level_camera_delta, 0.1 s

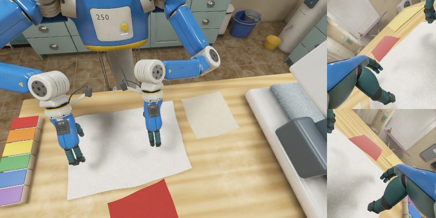R -239 568 186, 1 100 -3, 23 -3 -97, 76, tips 15 1 124, 21 93 126, 4 92 125. L -5 568 246, 1 100 -2, -23 3 97, 76, tips 15 -1 124, 21 -93 126, 4 -92 125. Base. Camera 1532, 6 85 52, 100 -7 0

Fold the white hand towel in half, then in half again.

R501523499500500500501t500499500i500500500m500500500 L499522500500500500501t500500500m500500500
